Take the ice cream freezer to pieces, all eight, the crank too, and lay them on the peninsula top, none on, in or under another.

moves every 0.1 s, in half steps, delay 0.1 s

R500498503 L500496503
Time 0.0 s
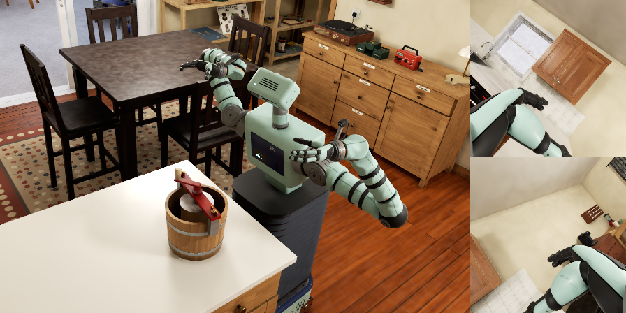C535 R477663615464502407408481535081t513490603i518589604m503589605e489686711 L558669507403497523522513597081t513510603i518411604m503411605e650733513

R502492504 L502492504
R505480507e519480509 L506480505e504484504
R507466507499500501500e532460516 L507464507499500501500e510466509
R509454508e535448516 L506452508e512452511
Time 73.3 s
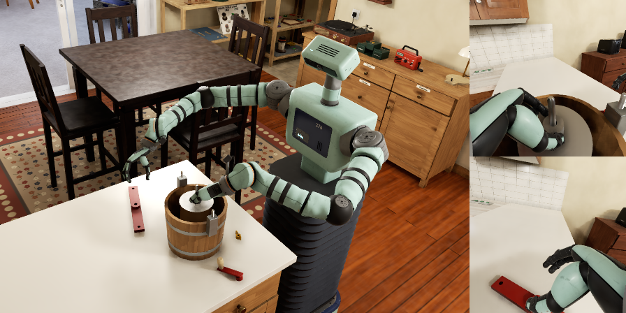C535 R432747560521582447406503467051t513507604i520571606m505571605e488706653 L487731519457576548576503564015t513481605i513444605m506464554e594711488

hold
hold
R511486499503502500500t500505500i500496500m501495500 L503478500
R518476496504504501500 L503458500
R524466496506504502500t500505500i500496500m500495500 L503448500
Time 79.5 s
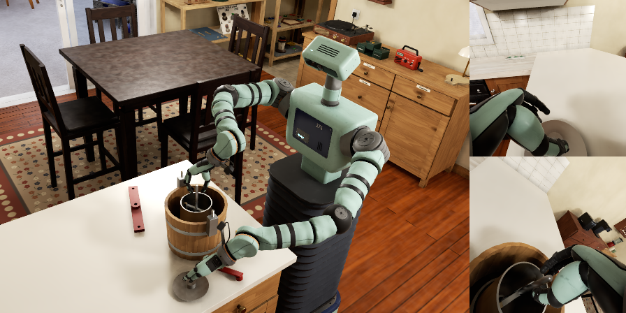C535 R487723519503600497400503504020t513522604i520556605m506554606e508677595 L488755467447576537559502580032t513491604i512430605m506464562e597719489

Rt500503500i500495500m500494500 L518430496
Rt500503500i500495500m500494500 L515448497
Rt500504500i500495500m500494500 L509472502
Ri500495500m500494499
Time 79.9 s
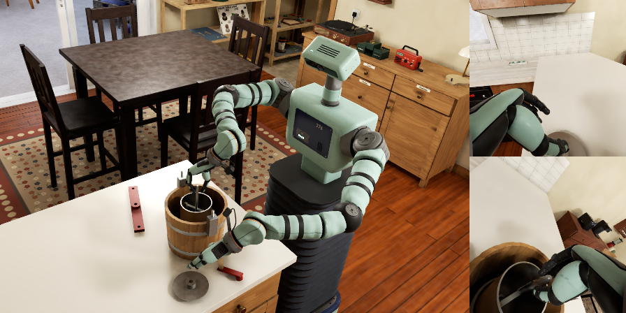C535 R487723519503600497400503504010t513526604i520550605m506547606e508677595 L491744466447576537560502580032t513491604i512430605m506464562e601714485

Rt499504500i500495500m500494499
Rt499504500i500494500
Rt500504500i500494500m499500500
Rt501503499i499498499m500499499
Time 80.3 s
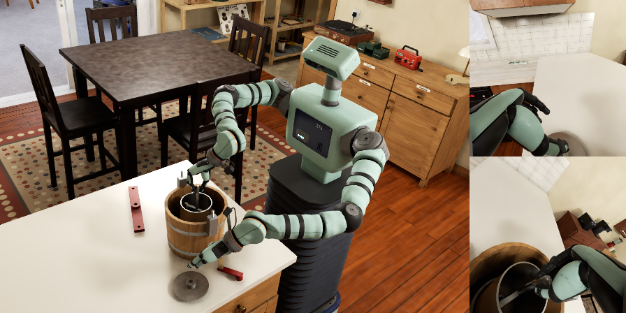C535 R487723519503600497400503504004t512528605i521546606m506543605e508677595 L491744466447576537560502580032t513491604i512430605m506464562e601714485

Rt501507497i498497497m500497498 Lt500501500i500499500
Rt502510496i498496497m500495497 Lt500505501i501494501m499499510
Ri499495497 Lt500512501i503487501m498489529
Rt502511497i499493497m499494498 Lt500516499i505484499m498463540
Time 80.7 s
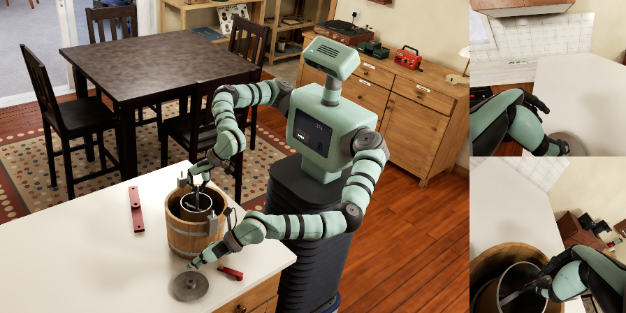C535 R487723519503600497400503504001t513530604i520546606m506541604e508677595 L491744466447576537560502580041t513496605i513423606m505463574e601714485

Rt501510497m499496499 Lt500514498i504487498m499451532
Ri498492497m500498500 Lm500463514
Ri497491497 Li501497499m500478501
Lm500490499
